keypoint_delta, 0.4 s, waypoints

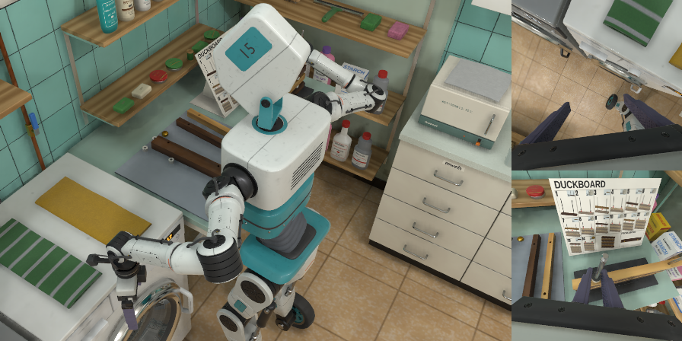R 123 1229 1759, -37 81 45, 78 0 63, 21. L -277 1307 771, 0 100 -1, -9 1 100, 128. Base. Camera 2254, 3 71 71, 100 -5 0

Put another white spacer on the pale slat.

R500523499516500514485500489 L500500500502500500499500500 B500500500
